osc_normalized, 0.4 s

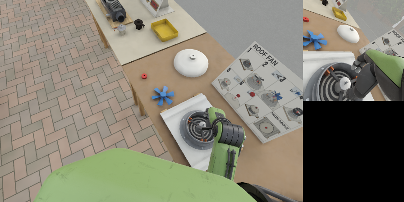R 385 -166 135, 0 0 -100, 100 -4 0, 56, tips 15 11 124, 24 82 126, 6 82 125, -10 41 66. Base. Camera 111 16 767, 44 12 -89, 26 -96 0

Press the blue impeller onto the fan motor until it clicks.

[0.003, 0.005, 0.000, 0.000, 0.000, 0.000, -0.17, 0.000, 0.000, 0.000, 0.000, 0.000, 0.000, 0.000, 0.000, 0.000, 0.000, 0.000, 0.000, 0.001, 0.000, 0.213]
